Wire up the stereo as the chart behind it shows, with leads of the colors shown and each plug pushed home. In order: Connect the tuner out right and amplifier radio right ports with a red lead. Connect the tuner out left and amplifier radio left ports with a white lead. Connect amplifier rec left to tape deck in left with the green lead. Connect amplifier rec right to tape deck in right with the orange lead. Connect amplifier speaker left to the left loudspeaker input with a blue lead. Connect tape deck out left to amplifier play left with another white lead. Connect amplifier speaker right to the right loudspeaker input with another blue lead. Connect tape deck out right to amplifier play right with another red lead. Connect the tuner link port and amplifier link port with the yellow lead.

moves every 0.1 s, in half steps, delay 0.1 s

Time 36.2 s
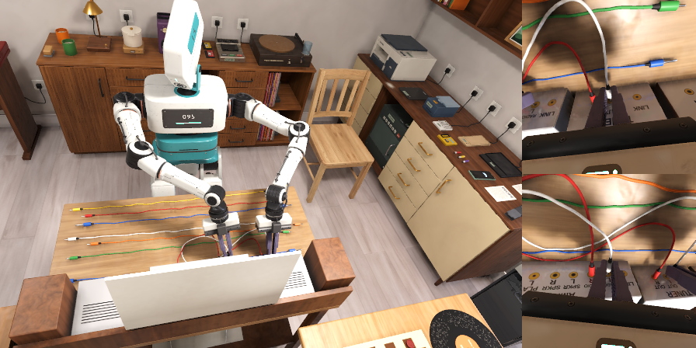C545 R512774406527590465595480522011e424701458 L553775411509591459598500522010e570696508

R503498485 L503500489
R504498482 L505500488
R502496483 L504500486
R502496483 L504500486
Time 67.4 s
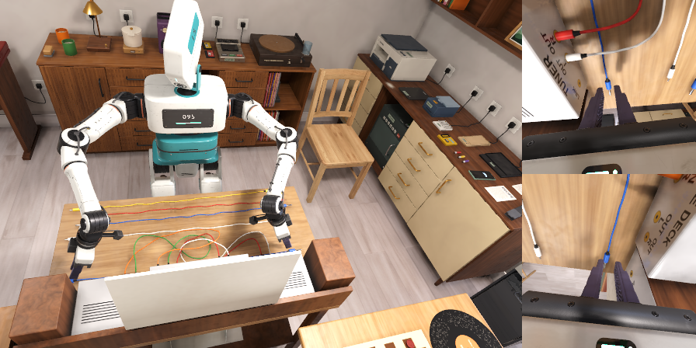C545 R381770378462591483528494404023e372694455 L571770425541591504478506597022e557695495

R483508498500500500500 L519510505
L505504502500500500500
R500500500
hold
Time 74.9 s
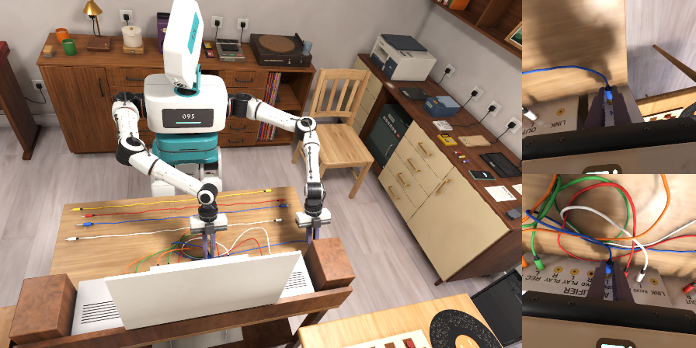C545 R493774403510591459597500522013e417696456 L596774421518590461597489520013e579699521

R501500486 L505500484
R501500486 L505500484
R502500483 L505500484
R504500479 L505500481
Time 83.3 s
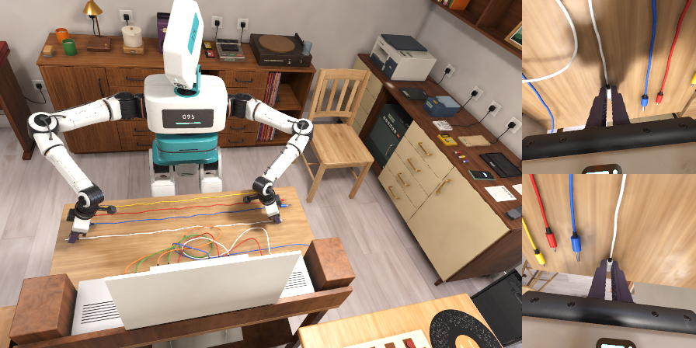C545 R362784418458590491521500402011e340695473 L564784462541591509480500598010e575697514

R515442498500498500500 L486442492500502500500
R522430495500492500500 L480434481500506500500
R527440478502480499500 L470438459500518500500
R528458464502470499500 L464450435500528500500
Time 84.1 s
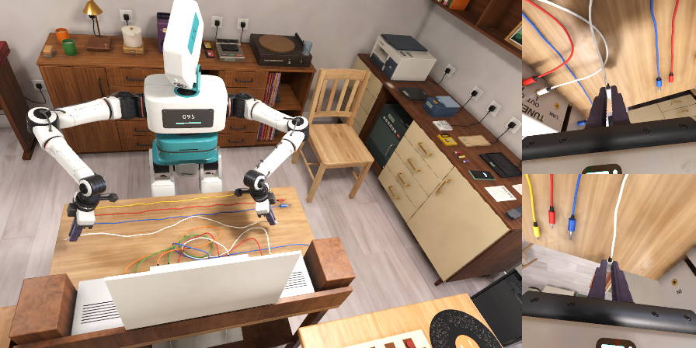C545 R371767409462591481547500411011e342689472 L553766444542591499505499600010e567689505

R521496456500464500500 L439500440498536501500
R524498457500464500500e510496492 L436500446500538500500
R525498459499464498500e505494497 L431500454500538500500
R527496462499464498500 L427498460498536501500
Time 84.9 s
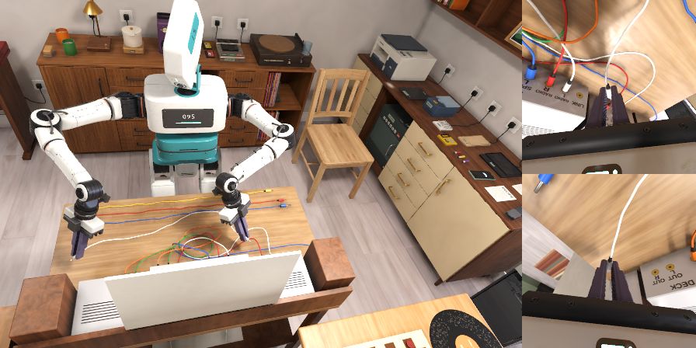C545 R382766391478591464587501450011e345689470 L524766423535591476557499582010e551689492

R539500480499464498500 L417502471500536500500e464504481
R542498486500464500500 L418502472498536501500e464506481
R547500490500464500500 L418504472498536501500e462506482
R549504493499462498500 L417506471498538501500e460508481
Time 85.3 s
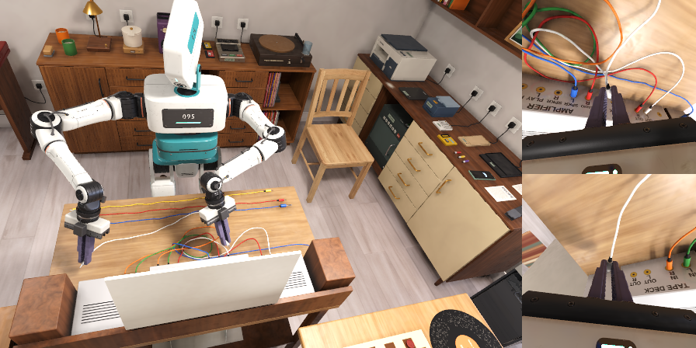C545 R390766387489591460597501475011e347689468 L505766416528590468577499563010e542690487

R547504494499462498500 L414504468500538500500e456508483
R547500494500464500500 L414500468500536500500e452508483
R547502494500468500500 L419504474499532503500e457514485
R544508492500470500500 L429510475499528503500e458514487
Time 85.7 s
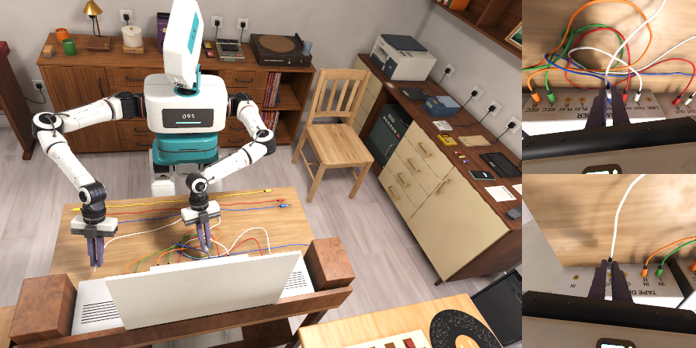C545 R401766386501591458600500504011e348690467 L487767409518591462592499539010e531692483

R533522486500476500500 L450520475498522501500
R523532480499484498500 L472530474500514500500
R516534480 L489532476500508500500
R509526483500498500500 L498526480
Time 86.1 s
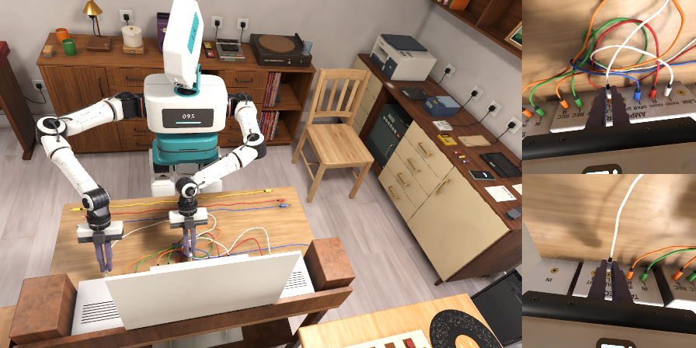C545 R409771383509591459598500521011e352692464 L475771404511591459597499524010e524696480

R504514491 L501516490
hold
L502500499
hold
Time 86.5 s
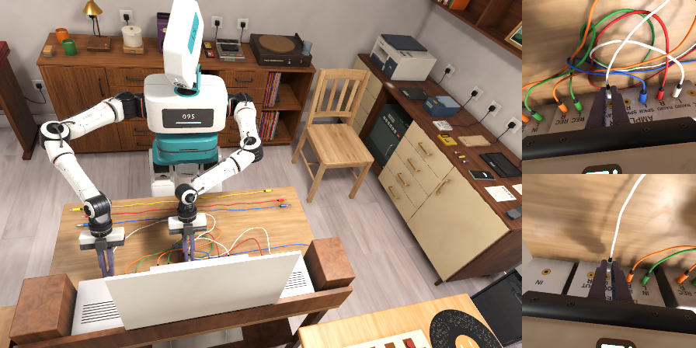C545 R410774380509591459597500522011e354694462 L475775401510591459597499522010e522699480

hold
hold
R498500501
hold
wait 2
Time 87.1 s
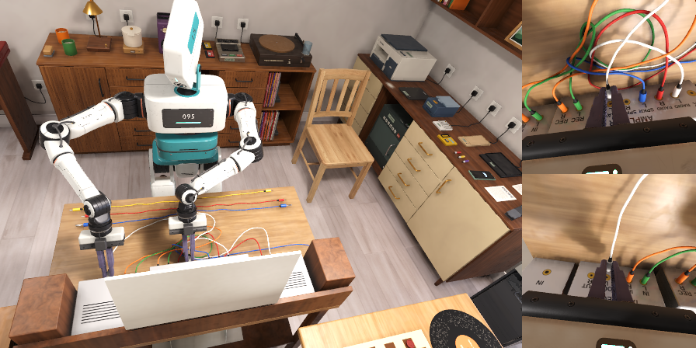C545 R410774381509591459597500522011e354694463 L475775401510591459597499522010e522699480

hold
R502500499 L498498497
R502500495 L498498492
R502500492 L499500489
R503500489 L499500489
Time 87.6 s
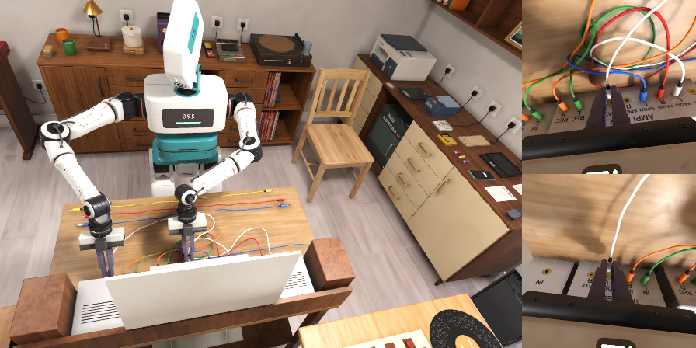C545 R410774380509591459597500522011e355694462 L475774400510591459597499522010e521699480

R503500489 L500500491
R504500491 L501500490
R502500492 L503500489
R501500490 L501500490
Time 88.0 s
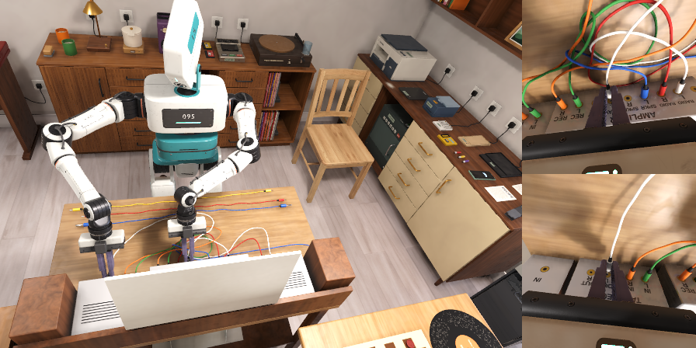C545 R411774378509591459597500522011e356695461 L475775398510591459597499522010e519700479

R501500490 L503500489
R502502487 L503500485
R504502486 L504500482
R505502488 L502502483
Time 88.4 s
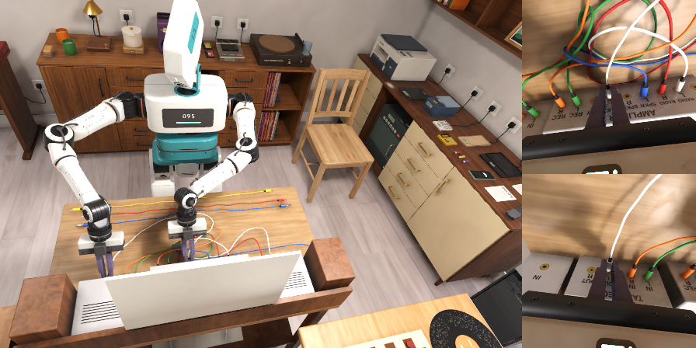C545 R411774376509591460598500522011e358695460 L476774397510591460597499523010e518701479

R505502488 L500502484
R506502485 L501502481
R506502483 L503502480
R505502481 L503502480
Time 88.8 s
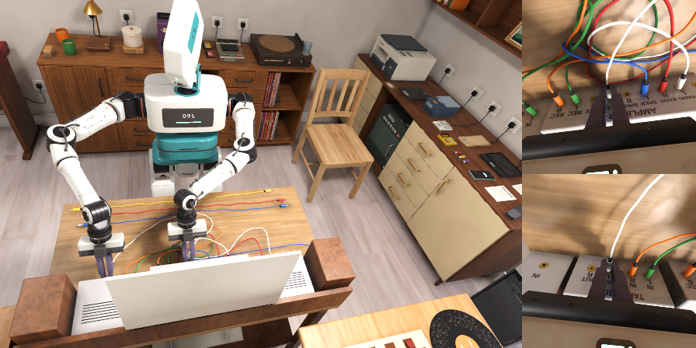C545 R411774375508591460598500522011e360696460 L476774395511591460597499523010e516701479

R505502481 L502502483
hold
hold
R503502496 L499502494
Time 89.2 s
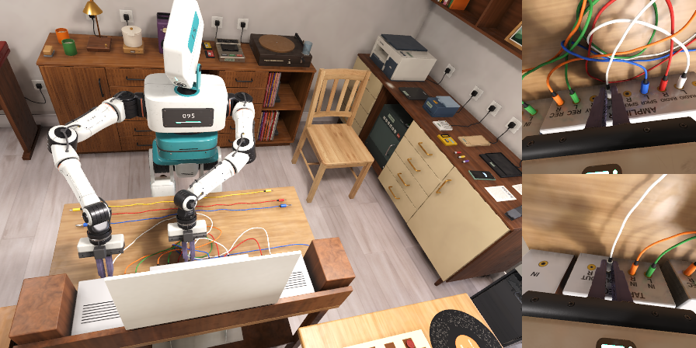C545 R411774374508592461598501522011e361696459 L476774395510591461597499523010e515702479

R502502503 L495502503
R500502504 L496502505
L496502505
hold
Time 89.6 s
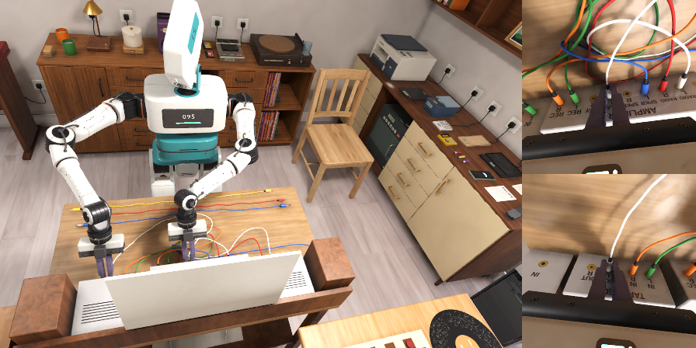C545 R411774374509591459598501522011e359696460 L476774395510590459597499523010e517701479

hold
R500502504502498499515 L496502505501500502514
R500502504502498499509 L496502505501500502509
hold
hold
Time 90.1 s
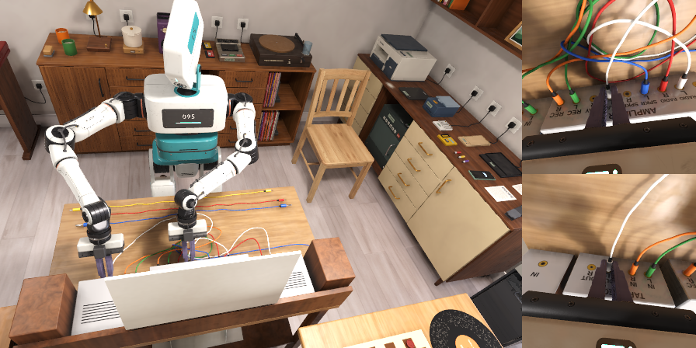C545 R411774374510591459597500523017e359696460 L476774395510590458597500523010e518701479

hold
hold
hold
hold
R497492504 L500492504
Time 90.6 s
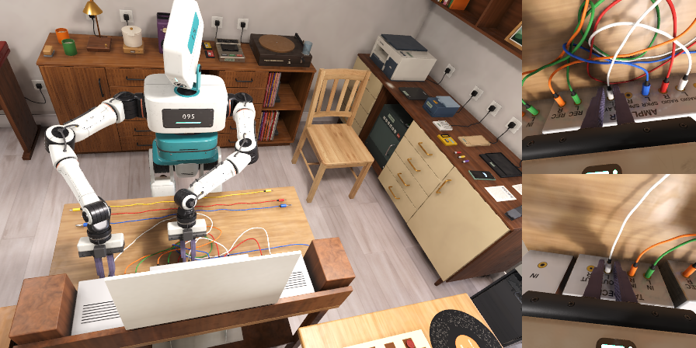C545 R411774374510591460597500523020e359696460 L475775396510591459597500523019e518701479

R495478512 L498480513
R491464525500504500503 L501464527500498500504e520468503
R485454538500510500500 L512452542500492500500e534454508
R479460544500518500500 L534458552500482500500
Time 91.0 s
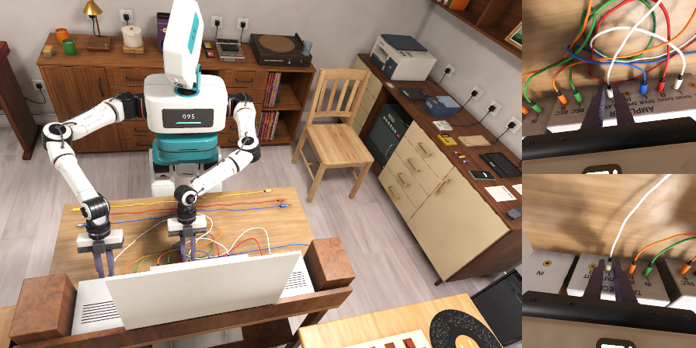C545 R410770377509591459598500522020e356694462 L475770398510591459597500523019e520698480

R476480543500528500500 L560480558500472500500
R477496540501534502500e486484512 L575498561502466499500
R476502539501536502500e491484509 L578506562503462501500
R476502539500536500500e491486509 L575508561502462499500
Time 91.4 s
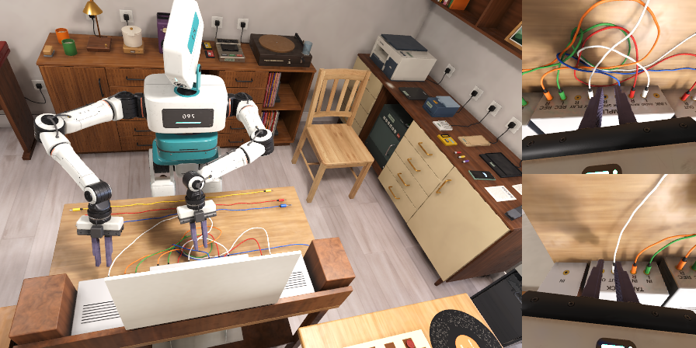C545 R405765386501591458600500503023e350689466 L487765411518590461591500541023e533691483

R476504539502536499500e492494507 L576506558502462499500
R477506536502536499500e494494506 L575504557502462499500
R478506538500536500500e496496505 L574506555502462499500
R478506538501534502500 L574506555502462499500
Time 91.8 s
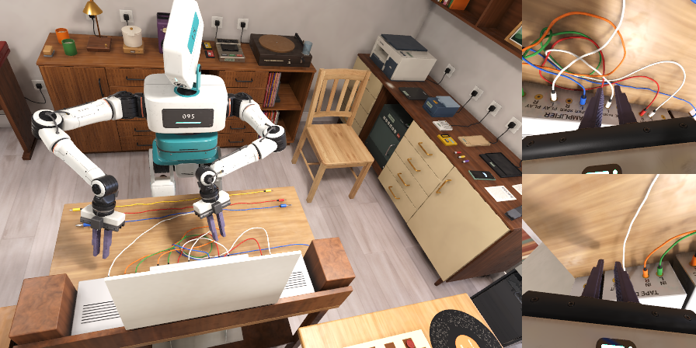C545 R400765395490591459597500476023e348687468 L503766423528590467576500565023e544689488

R478506538503534501500 L574504555501462502500e546492529
R477504536502536499500 L572504556501462502500
R475504537500536500500 L571504557502464499500
R476506539500536500500 L571504557502464499500
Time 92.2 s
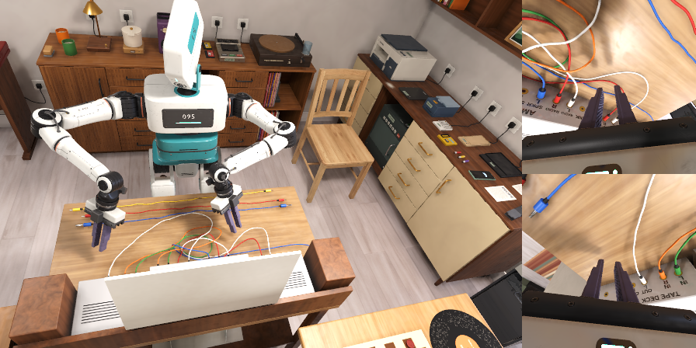C545 R395766403480591464587500451023e348687468 L519767436535591476555501583023e554688494

R476506539500536500500 L570504555502462499500
R477504540501536502500 L570504555502462499500e537500534
R477504540503536501500 L568506556500464500500e538498539
R478502539502536499500 L569504558500464500500
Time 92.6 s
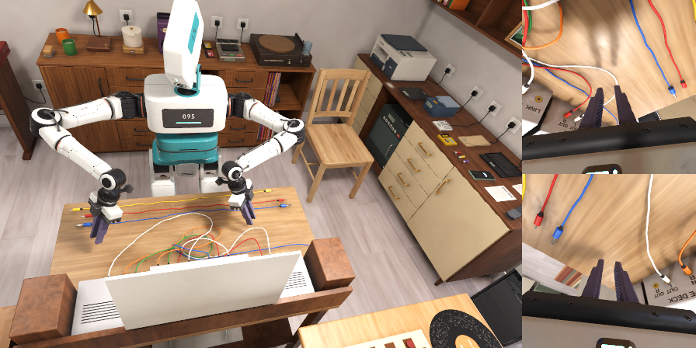C545 R389767411470591470571500429023e347687469 L534768448540591487530500595023e564688502

R478502539500536500500 L567504559502464499500
R479502541500536500500 L569502558502462499500
R478506542501536502500 L574504559500462500500
R476506543501534502500 L576506563500464500500
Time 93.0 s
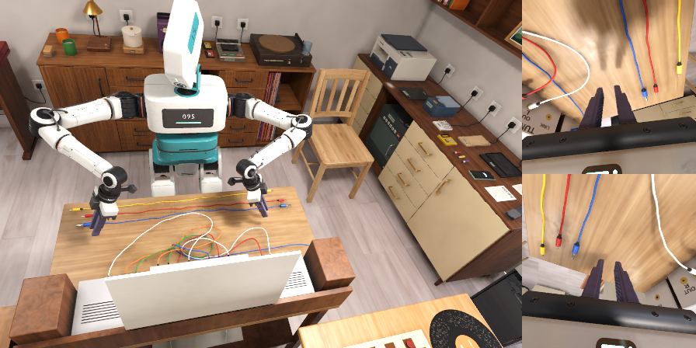C545 R384768420464591479549499413023e345687470 L549769460542591498503500600023e573690512

R472508548502534499500 L575508568502468499500e537506566
R463512548502528499500 L566510569502474499500
R454516544500518500500 L553514562500484500500
R456516536 L537516550502492499500
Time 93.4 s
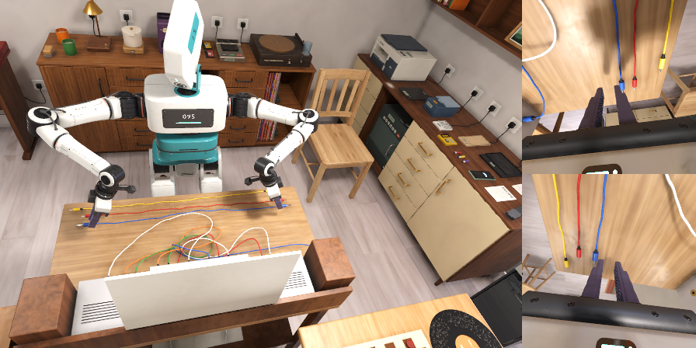C545 R378770430460591489526500404023e341689473 L565770475541591508479501598023e581692527

R466512526500502500500 L523512537
R480508513 L513506523
R491504505 L505502509500500500500
hold
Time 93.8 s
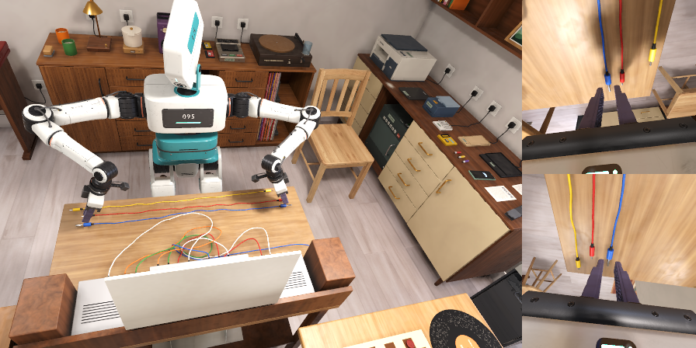C545 R370773436460591490523499403023e335692479 L571773484541591510475500597023e585694537

R500500500
hold
R500508500 L499508498
R499522498e506498494 L501522497
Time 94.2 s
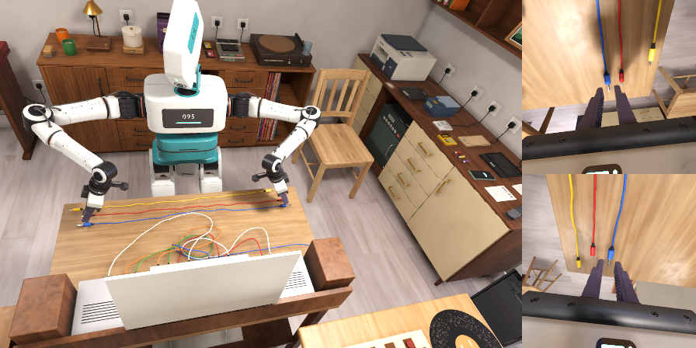C545 R370773436460591490523500403023e335692479 L571773484541591510475500597023e585695537

R496536497501500502500 L500536496500502500500
R498542497 L498542497
R499540498 L499540498500502500500
R500534500 L499532498500502500500e497504490
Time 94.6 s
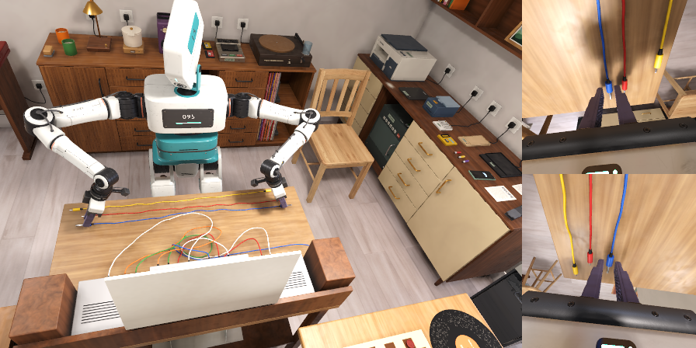C545 R370781436459591491523500403023e336693477 L571781483541591510476500597023e584697535

R500522500 L499520498e498500492
L499508498e498500497
hold
hold
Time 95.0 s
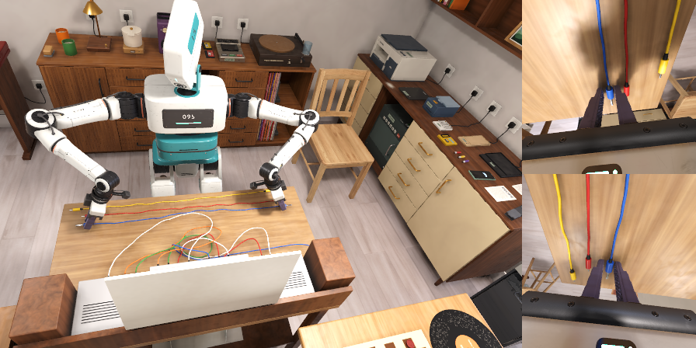C545 R370784436459591490523500403022e337695476 L571784483541591510477500597023e584697533

R502506499500500500478 L500504500500500500477
hold
hold
R499506498502500499500
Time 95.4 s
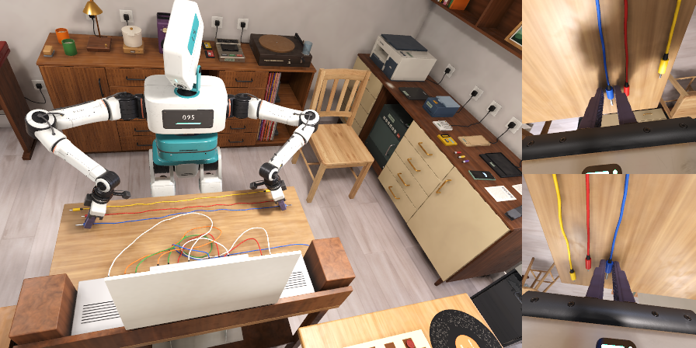C545 R370784436458590490523500403014e337695476 L571784483541590510477500597022e584697533

hold
hold
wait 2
R502488499 L498486497
R504468500 L493466495
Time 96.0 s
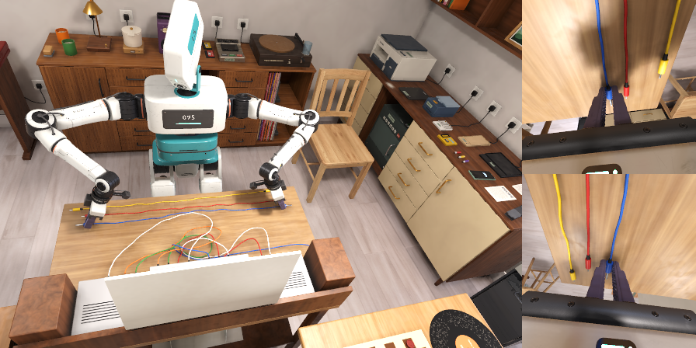C545 R370784436459591491523501403014e337695476 L570784483541591510477500597013e584697533

R511444499500498500500 L486442487500504500500
R513432495501492502500 L482434476500508500500
R512440477501482502500 L474440448502518499500
R510458460502470503500 L469454423502528499500e473470444
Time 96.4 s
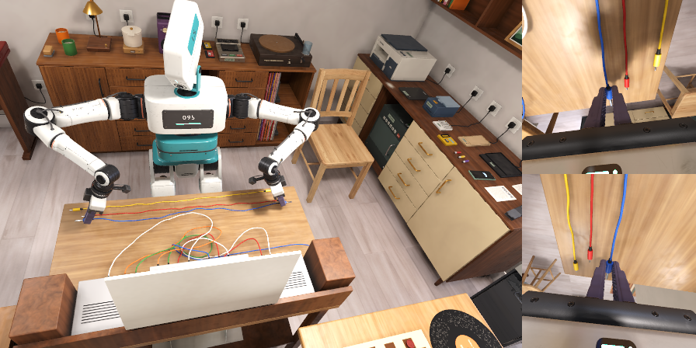C545 R372773435459591490526500403014e336692477 L568773480541591508480500598013e583694532

R504478450502466503500 L468472410500534500500e470474441
R499494448502464503500 L470488409500536500500
R500500450502462503500 L469496412498538501500
R501502452502462503500 L464500415498538501500
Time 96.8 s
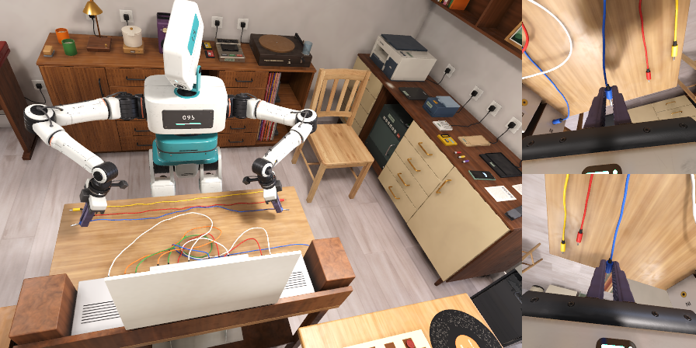C545 R373767425461590482548503412014e338690477 L561767462543590500503499600013e577689520

R502500453502464503500 L454502422498538501500
R502500453500464504500e501496502 L447502429497538499500e469494457
R500500454499464503500e499496503 L438500434497538499500e465492458
R501498456501464502500 L430498440500536500500
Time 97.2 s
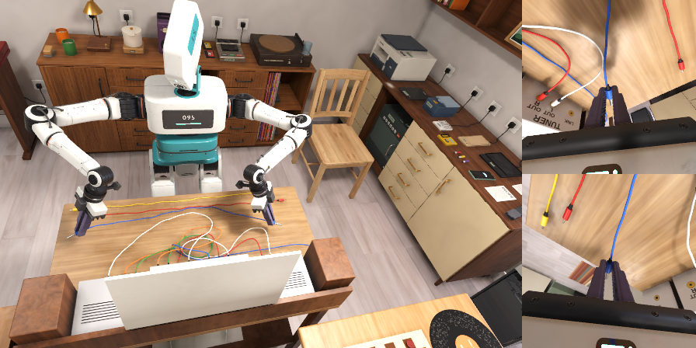C545 R373768415464589473570506429014e338690476 L551767444541590487531499595013e570689510

R499498457502464503500 L422500447500536500500
R500500454502464503500 L417500454498538501500
R500500454502464503500 L416502460498538501500e464498468
R501500456502462503500 L414504461500536500500e461500467
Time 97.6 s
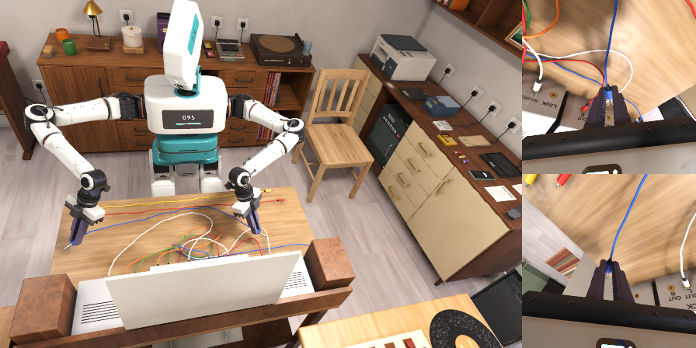C545 R374767405471589465587509451014e338690477 L535767432536590476556499583013e562689501

R500500454501462502500 L412504462500536500500e459500468
R502500453501464502500 L411502463501538502500e461502471
R503498452502464503500 L411500463499538503500e458506471
R505498451500464504500 L409502464498536501500e457508471
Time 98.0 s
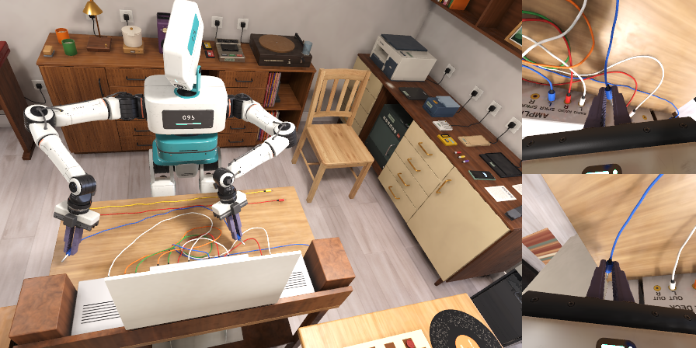C545 R374767395480589460597512477014e337691477 L516767424528591468577499564013e552689493

R503498452500464504500 L410502466498536501500e452506472
R502500453501464502500 L410500466500538500500e454508475
R501502456501466502500 L415502467500536500500e456508479
R502506458501470502500 L425508468498530501500
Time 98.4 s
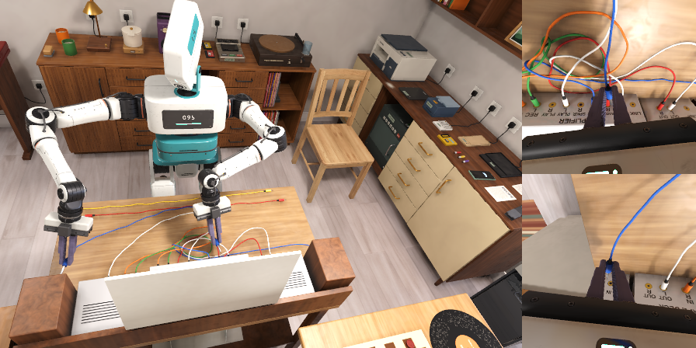C545 R374767385489589457599514504014e339691475 L496768416518591462592499540013e542690487

R501520461501478502500 L447522470498522501500
R501532465499486503500 L467532470498514501500
R501532472499492503500 L488534475
R501526481 L496528481500502500500
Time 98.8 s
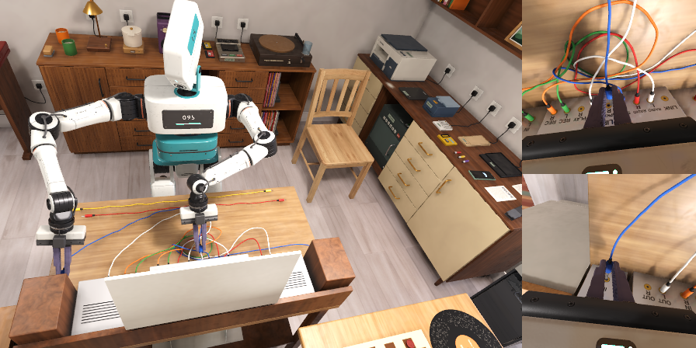C545 R375772376495590456597516521014e343694471 L484772410511591459597499523013e534694483

R500514491 L501516490
hold
hold
hold
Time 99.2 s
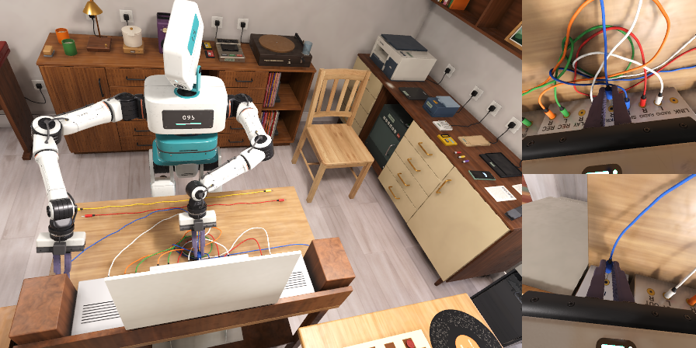C545 R375775374495590456596516522014e345695469 L483776407510591459597499522013e532697482

hold
R503498496 L500498496
R502494492 L500494491
R503496489 L500496488
R503500489 L502498487
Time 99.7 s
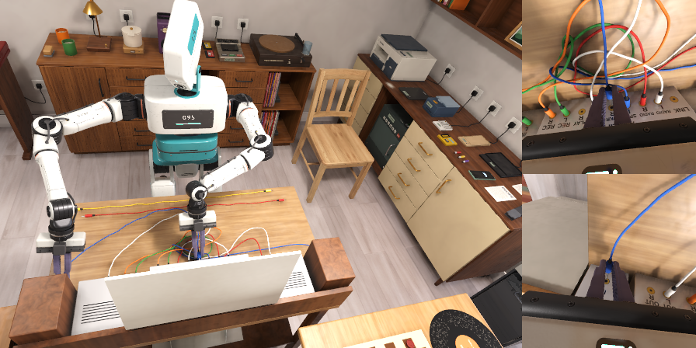C545 R375774373495590456596516522014e346695468 L483775406510591459597499522013e532697482

R503502489 L503498489
R503500489 L501498490
R503500489 L501500490
R500500488 L502500487
